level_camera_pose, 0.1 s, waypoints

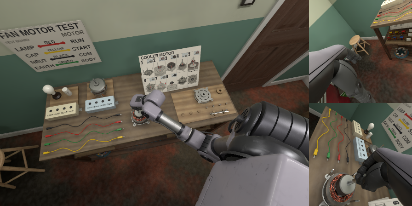R -98 786 327, 0 100 7, -95 -2 31, 0, tips 13 42 123, 21 47 122, 5 60 126, -12 43 56, -28 40 50. L -314 755 -351, 0 100 0, 91 0 -42, 96, tips 15 12 123, 26 -105 124, 5 -106 125, -16 -106 122, -40 -102 103. Base. Head -57 65. Camera 953, 0 91 42, 100 0 0
R476697332500600507405498531000t500500500i500500500m500500500r500500500l500500500 L422689162500600500591500458096t500500500i500500500m500500500r500500500l500500500 B500500500 E500500

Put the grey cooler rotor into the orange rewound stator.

R476696332500600507405497531000t510538476i499488493m500473483 L422689162500600500590500457096
